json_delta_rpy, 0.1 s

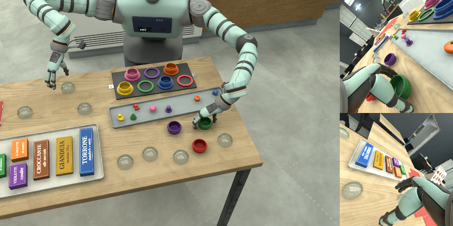R 595 -340 931, 0 0 -100, 90 -43 0, 71, tips 13 -3 105, 18 81 106, 4 81 105. L 697 233 817, 0 0 -100, -34 94 0, 72, tips 13 3 105, 18 -81 105, 4 -81 105. Base. Camera 1514 69 1822, -65 2 -76, -1 100 3

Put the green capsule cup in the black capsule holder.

{"left": {"grip": 0.73, "thumb": {"thumb_x": 0.0, "thumb_y": -6.0, "thumb_z": 0.0}, "index": {"index_x": 0.0, "index_y": 6.0, "index_z": 0.0}, "middle": {"middle_x": 0.0, "middle_y": 5.0, "middle_z": 0.0}}}
